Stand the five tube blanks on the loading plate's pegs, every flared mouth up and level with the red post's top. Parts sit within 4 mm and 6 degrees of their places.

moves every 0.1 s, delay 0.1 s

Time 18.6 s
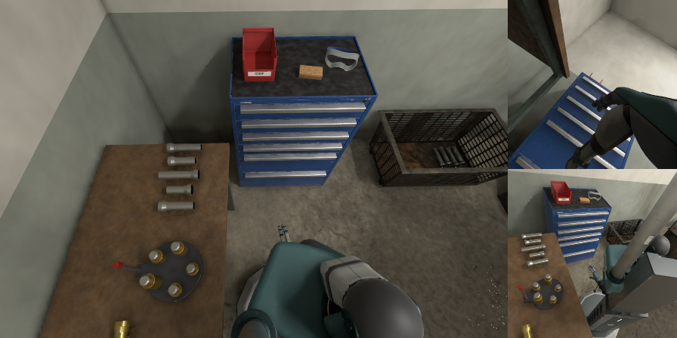C561 R530779315476554580496416555096t515488623i521606624m504606625e542689281

B500500478
R499500500 B500500487
B501500496
B507500504
B516500511
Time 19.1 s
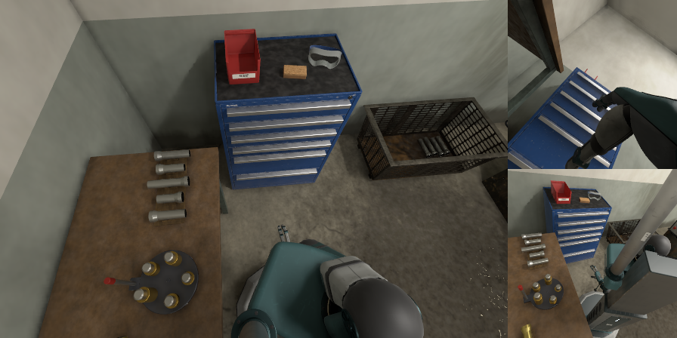C561 R530779316475554580495416555096t515488623i521606624m504606625e542689282

B525500516
B534501522
B542501528
B550502532
B557502535
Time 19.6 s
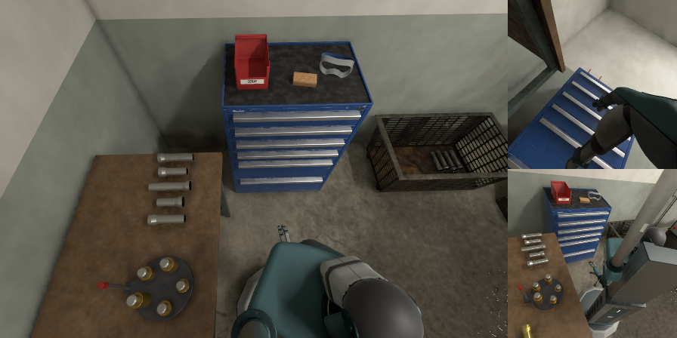C561 R530779315475554580495416555096t515488623i521606624m504606625e542689282

B563502539
R499500500 B567502541
B570503545
R500500500500500500500 B572503546
R500500500 B572503545
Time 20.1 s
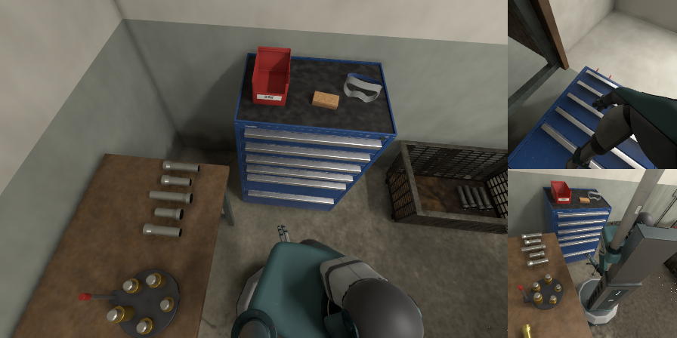C561 R529779315475554580495416555096t515488623i521606624m504606625e542689282

B572503544
B570503544
B567503542
B562503539
B557502535
